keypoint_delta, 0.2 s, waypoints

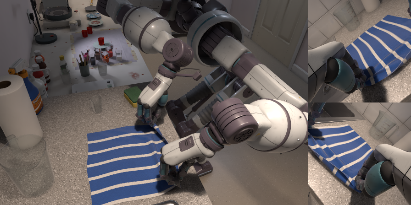R 1 632 683, -1 100 0, -80 -1 -60, 0, tips 21 55 149, 27 67 154, 6 65 153. L 69 632 450, -1 100 -1, 99 1 12, 0, tips 21 -49 154, 31 -63 155, 6 -61 154. Camera 832, 1 63 78, 100 -1 0

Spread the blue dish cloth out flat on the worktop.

R486485496501499500501499500t504520491i501481492m500494497 L486484496501500500501500500t505465484i497524489m501510495
